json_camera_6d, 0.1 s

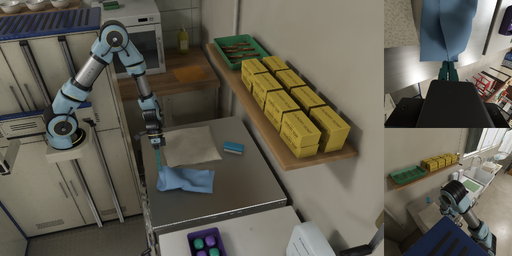R -145 178 1295, 12 99 9, 11 8 -99, 2. Camera 1023, -4 -77 -64
{"arm": {"position": [-0.145, 0.178, 1.295], "rotation": [0.987, -0.127, 0.099, 0.110, 0.079, -0.991], "gripper": 0.002}}

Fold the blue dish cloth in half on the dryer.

{"arm": {"position": [-0.153, 0.184, 1.311], "rotation": [0.990, -0.116, 0.086, 0.089, 0.025, -0.996], "gripper": 0.000}}
